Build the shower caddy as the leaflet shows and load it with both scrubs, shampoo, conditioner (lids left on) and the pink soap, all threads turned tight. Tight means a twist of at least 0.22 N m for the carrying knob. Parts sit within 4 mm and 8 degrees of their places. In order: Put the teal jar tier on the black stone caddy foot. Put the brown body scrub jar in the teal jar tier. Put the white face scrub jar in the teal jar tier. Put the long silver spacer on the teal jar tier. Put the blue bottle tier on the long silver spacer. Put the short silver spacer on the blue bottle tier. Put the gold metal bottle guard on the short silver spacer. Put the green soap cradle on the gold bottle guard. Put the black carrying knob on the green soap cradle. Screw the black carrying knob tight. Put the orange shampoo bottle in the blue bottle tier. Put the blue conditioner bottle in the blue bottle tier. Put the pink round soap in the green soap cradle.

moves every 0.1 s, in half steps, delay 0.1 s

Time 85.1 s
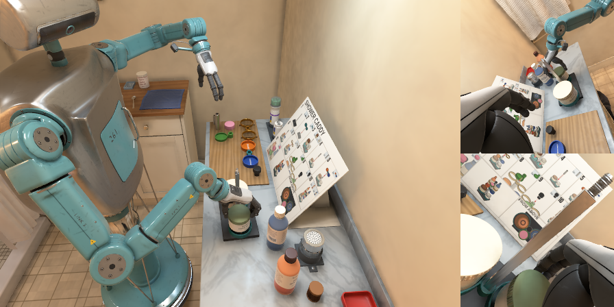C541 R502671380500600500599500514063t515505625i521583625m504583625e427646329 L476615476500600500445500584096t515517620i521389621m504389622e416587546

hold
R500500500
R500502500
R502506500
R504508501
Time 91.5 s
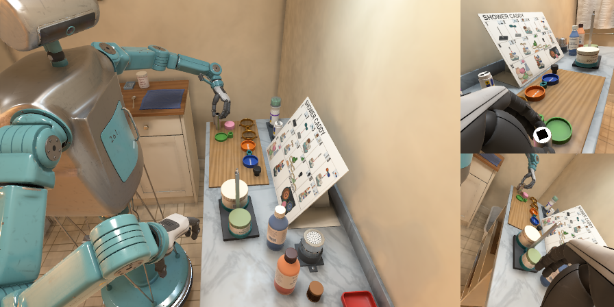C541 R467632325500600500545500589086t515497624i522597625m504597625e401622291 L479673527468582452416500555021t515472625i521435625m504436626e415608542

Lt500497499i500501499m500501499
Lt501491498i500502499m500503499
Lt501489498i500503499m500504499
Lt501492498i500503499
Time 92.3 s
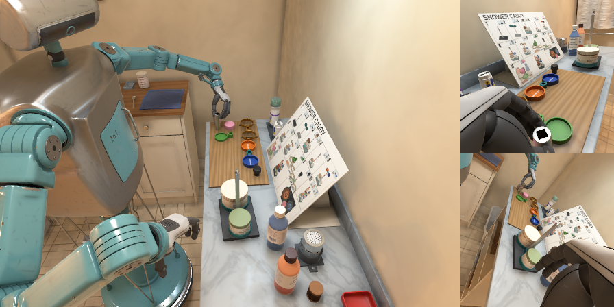C541 R467632326500600500545500589086t515497624i522597625m504597625e401622291 L479673527468582452416500555019t515471624i521436625m504437625e415608542

L500496500
L500474498500496500500
L502450492500492500500t501491498i500505498
L508434467502490500500
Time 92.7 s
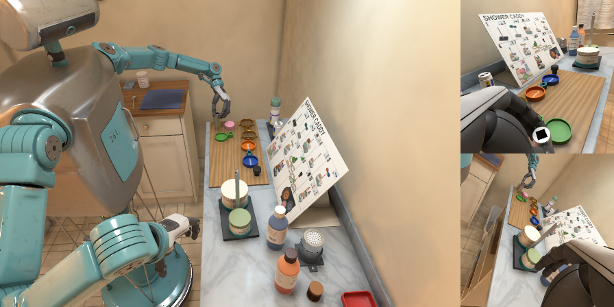C541 R468632326500600500545500589086t515497624i522597625m504597625e401622291 L479671527469582451416500554019t515471624i521436625m504437625e414607543

L518432437500488500500t501490498i499506498
L524438415500486500500t501489497m501504498
L526446407500488500500
L525450403498490500500
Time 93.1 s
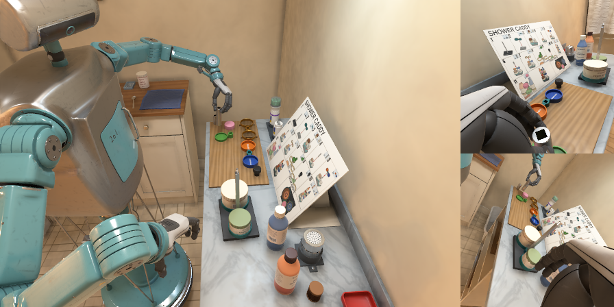C541 R467632325500600500545500589086t515497624i522597625m504597625e401622291 L483657513473582450411499545018t515470624i521436625m504437625e407599547

L525450403498490500500
L525450403498490500500
L523450403500490500500e522486495
L521450402500488500500
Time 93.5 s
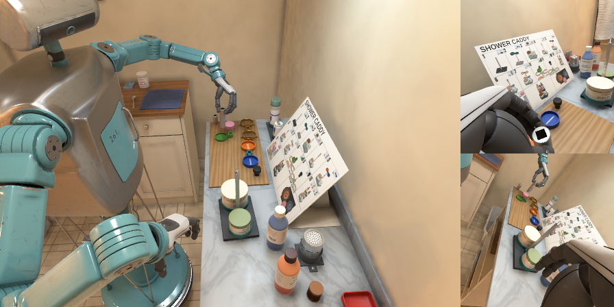C541 R467632326500600500545500589086t515497624i522597625m504597625e401622291 L487648495477582448408500540018t515470624i521436625m504437625e409598547

L521448402498488500500
L519448402498490500500
L516446403500490500500
L515448403500488500500
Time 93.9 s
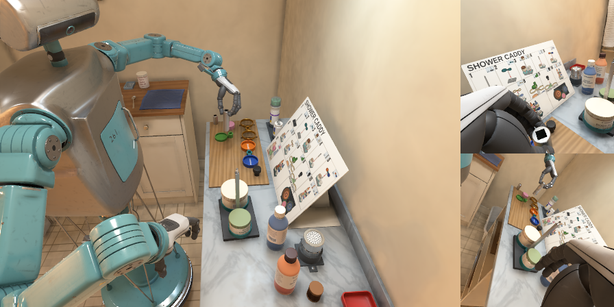C541 R467632326500600500545500589086t515497624i522597625m504597625e401622291 L492636472481582446405500532018t515470624i521436625m504437625e418595544

L513448402498488500500
L511450402498488500500e560480466
L511450402500486500500e564480461
L509452399500486500500e569484449
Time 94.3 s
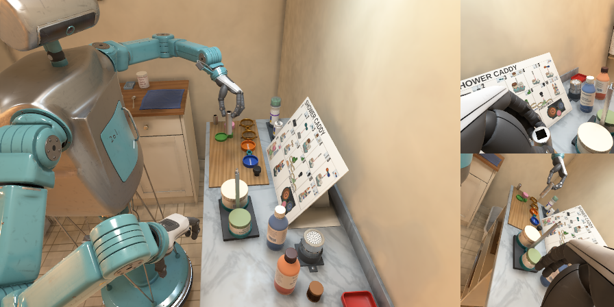C541 R467632326500600500545500589086t515497624i522597625m504597625e401622291 L495626454485582445403500526018t515470624i521436625m504437625e427593539

L510456397500484500500e571488440
L510458397498484500500e568486435
L510460397498482500500e569482425
L508462397498482500500e564480417
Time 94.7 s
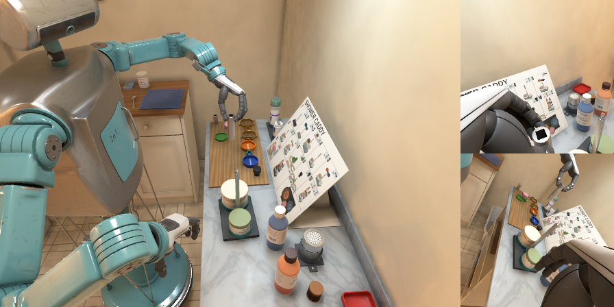C541 R467632325500600500545500589086t515497624i522597625m504597625e401622291 L497617433491582444401500515018t515470624i521436625m504437625e442590527

L508464395500482500500i500507498m500505498e563480407
L506464394500482500500e557476399
L506468394500480500500e548474394
L507480399498478500500e537478394
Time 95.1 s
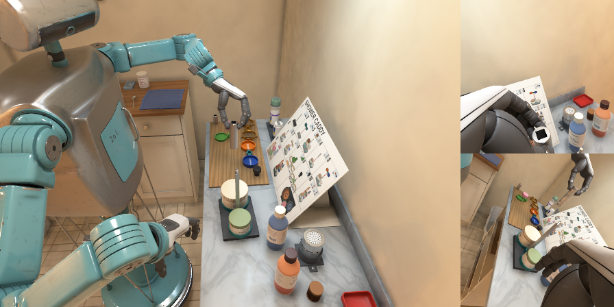C541 R467633326500600500545500589086t515497624i522597625m504597625e401622291 L499609411498582443400500503018t515470624i521436625m504437625e455585508

L504498410498478500500t502490497
L504520445500484500500
L502534478500492500500
L500528498500496500500
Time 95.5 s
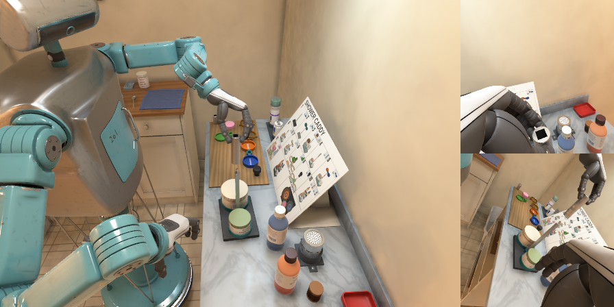C541 R467633325500600500545500589086t515497624i522597625m504597625e401622291 L501609392507582443401500488018t516470624i521436625m504437625e461584488

hold
hold
hold
hold
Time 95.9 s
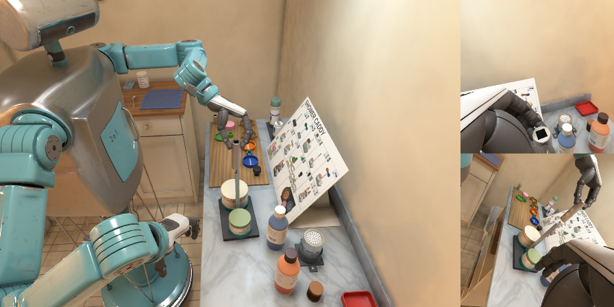C541 R467632325500600500545500589086t515497624i522597625m504597625e401622291 L500612392507582443401500487018t516470624i521436625m504437625e461585488

L500500502
hold
L500500500502500499500
L500498500505498497500
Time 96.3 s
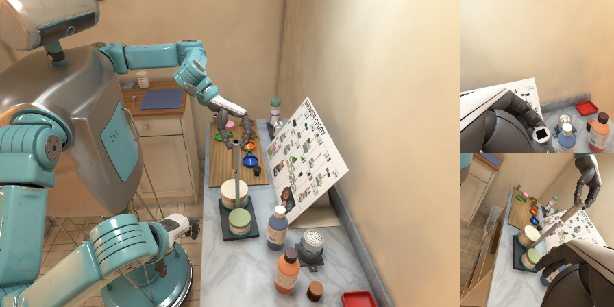C541 R467632326500600500545500589086t515497624i522597625m504597625e401622291 L500612392507582443401500487018t516470624i521436625m504437625e461585488

L500498500507496496500
L500498500507496496500
L502498500507496498500
Lt500490498
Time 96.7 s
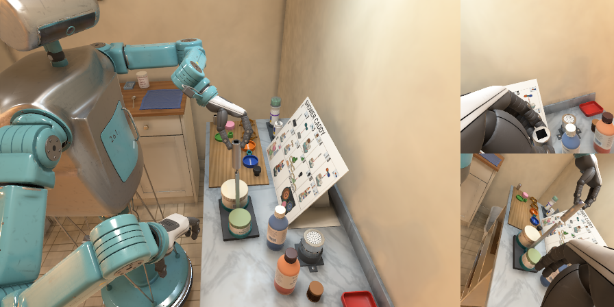C541 R467632325500600500545500589086t515497624i522597625m504597625e401622291 L501612393511584447401503485018t516470624i521436625m504437625e461583486

hold
hold
L498502500
L498508500
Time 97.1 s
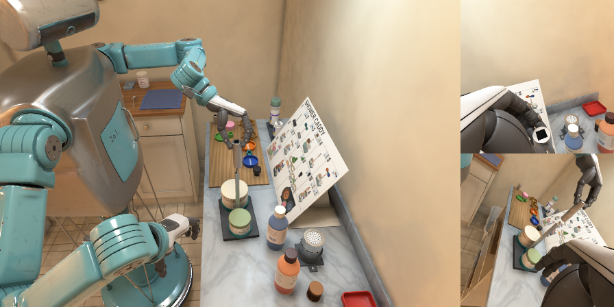C541 R467632326500600500545500589086t515497624i522597625m504597625e401622291 L501612393511585448401504484018t515470624i521436625m504437625e461583486

L500512500
L500512500
L500510500500498500500
L500512500
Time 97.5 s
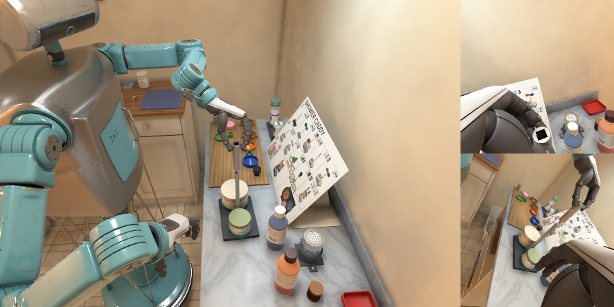C541 R467632325500600500545500589086t515497624i521597625m504597625e401622291 L501614393511585448401503484018t515470624i521436625m504437625e461584486

L498512500
L498512500
L500512500
L500512500
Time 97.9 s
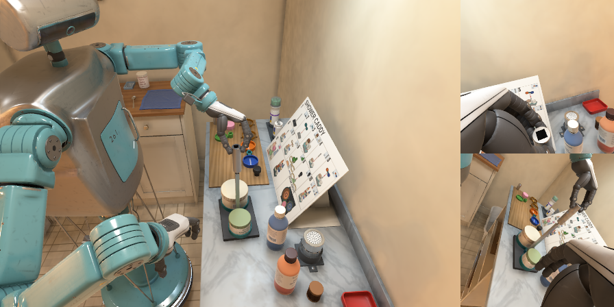C541 R467632325500600500545500589086t515497624i522597625m504597625e401622291 L501616393512585449401503483018t515470624i521436625m504437625e461586485

L500510500e500498500
L500510500
L500510500
L500512500
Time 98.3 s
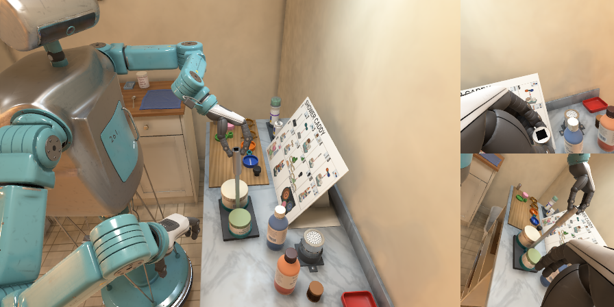C541 R467632325500600500545500589086t515497624i522597625m504597625e401622291 L501619393512585448401503483018t515470624i521436625m504437625e461586486

L500510500
hold
hold
hold
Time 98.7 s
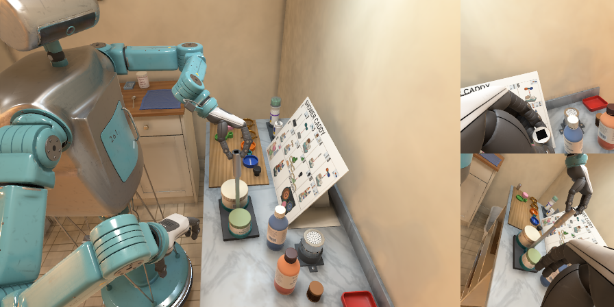C541 R467632325500600500545500589086t515497624i522597625m504597625e401622291 L501621393512585448401503483018t515470624i521436625m504437625e461587486

L500514500
L500530500
L500548500
L502560500
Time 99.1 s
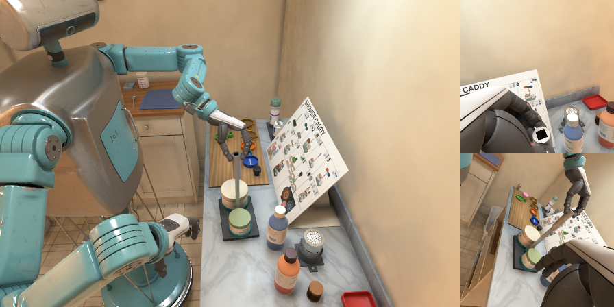C541 R467632325500600500545500589086t515497624i522597625m504597625e401622291 L501624392512585449401503483018t515470624i521436625m504437625e461589486

L500574500e494538499
L500582500e494538500
L500586500
L500586500
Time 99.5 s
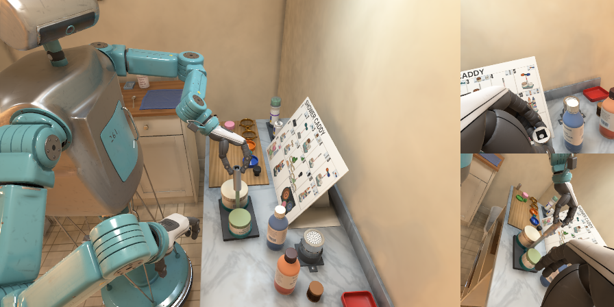C541 R467632326500600500545500589086t515497624i522597625m504597625e401622291 L501638393512585449401503483018t515470624i521436625m504437625e460597486

L500584500
L498580500e487542493
L500570500e490532491
L500556500
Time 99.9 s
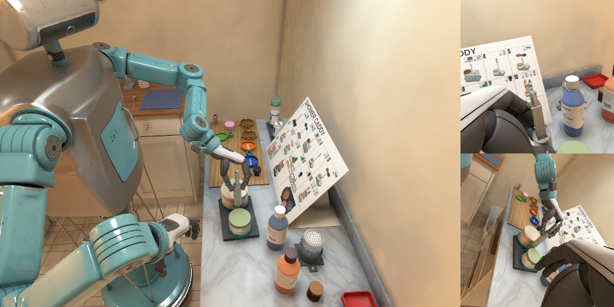C541 R467632326500600500545500589086t515497624i522597625m504597625e401622291 L501658392512585449401503483018t515470624i521436625m504437625e457609484

L500542500
L500530500t501492498i500505499m500504499
L500516500t500497500i500502500m500501500
Lt500501500i500499500m500499500
